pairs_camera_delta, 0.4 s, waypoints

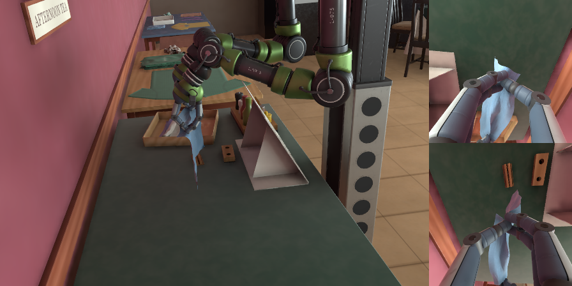R -98 -129 1414, -1 90 43, 99 -4 11, 0, tips 0 9 139, 12 15 144, -12 14 144. L -79 -47 1238, -1 91 42, -99 5 -12, 0, tips 0 8 142, 12 4 145, -12 -2 143. Base. Camera 743, -7 -90 -42

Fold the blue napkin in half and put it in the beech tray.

R: position x=-1 y=-4 z=-1 rotation rx=+0.1 ry=+0.0 rz=+0.0 grip=+1 thumb thumb_x=+0 thumb_y=+6 thumb_z=-4 index index_x=+0 index_y=-7 index_z=-3 middle middle_x=+0 middle_y=-7 middle_z=-3 | L: position x=+0 y=-4 z=+0 rotation rx=-0.2 ry=-0.1 rz=+0.3 grip=+1 thumb thumb_x=+0 thumb_y=-10 thumb_z=-5 index index_x=+0 index_y=+10 index_z=-5 middle middle_x=+0 middle_y=+5 middle_z=-2
